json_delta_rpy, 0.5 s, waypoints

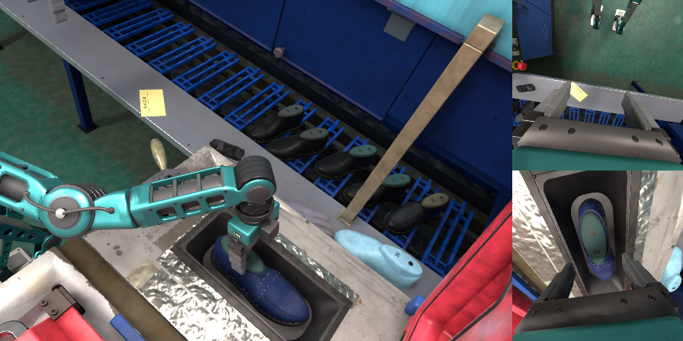R 350 -751 187, 0 -20 -98, 100 1 0, 86. L 407 -47 353, 0 0 -100, 0 100 0, 94. Camera 24 -863 860, 57 27 -78, 61 -77 18

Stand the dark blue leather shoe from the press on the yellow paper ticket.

{"right": {"position": {"x": 0.4, "y": -22.9, "z": -88.6}, "rotation": {"roll": 0.0, "pitch": 0.0, "yaw": -0.5}}, "left": {"position": {"x": -0.1, "y": -0.1, "z": 0.0}}}
